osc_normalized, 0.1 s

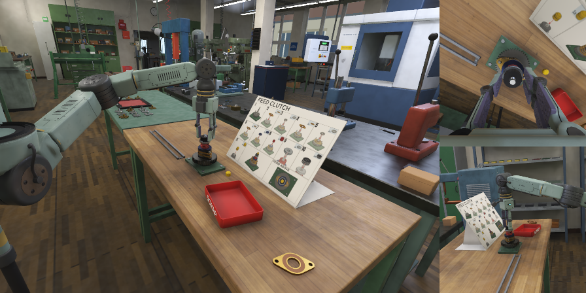R 771 174 998, 0 -1 -100, 60 -80 0, 42. Base. Camera 406 -575 1304, 46 80 -39, 87 -49 4

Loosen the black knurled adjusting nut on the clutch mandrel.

[0.000, 0.000, 0.000, -0.001, 0.000, -0.334, 0.29, 0.000, 0.000, 0.000]
